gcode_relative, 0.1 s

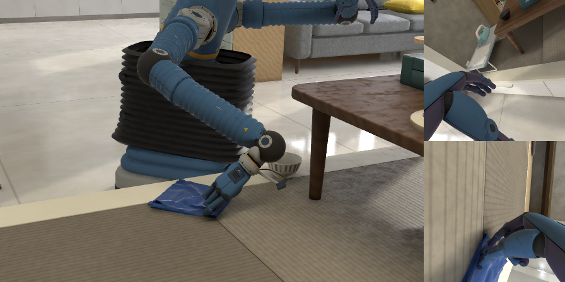R 483 -1013 16, -58 21 -79, -28 -96 -5, 13, tips 16 21 144, 15 64 142, 6 34 81, -9 31 71. L 703 -28 426, 0 0 -100, -100 0 0, 116, tips 15 27 139, 23 -111 142, 6 -111 142, -10 -112 137. Camera 993 -2520 749, -31 90 -32, 94 33 2

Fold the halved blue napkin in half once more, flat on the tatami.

T1 G91 G1 X0.0 Y0.0 Z0.0 A0.0 B0.0 C0.0 S16.3
T1 M100 (thumb) -1.1 -1.0 0.0
T1 M100 (index) 0.0 -0.9 0.1
